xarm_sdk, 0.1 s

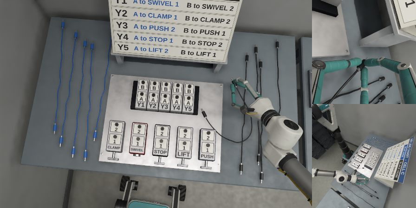R 687 -259 65, 69 44 -57, 71 -57 41, 8, tips 0 -12 199, 6 4 198, -10 7 198. Base. Camera 304 -14 1083, 24 4 -97, 16 -99 -1
arm.set_servo_cartesian([687.2, -259.0, 65.3, 144.3, -45.2, 78.2])
arm.set_gripper_position(41)
arm.move_thumb(0.0, -12.3, 198.7)
arm.move_index(6.1, 4.0, 197.8)
arm.move_middle(-10.3, 6.8, 198.4)
base.move(0.0, 0.0, 0.0)

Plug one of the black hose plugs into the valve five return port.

arm.set_gripper_position(0)
arm.move_thumb(0.0, -9.9, 197.6)
arm.move_index(5.8, 3.9, 197.8)
arm.move_middle(-7.8, 3.3, 197.2)
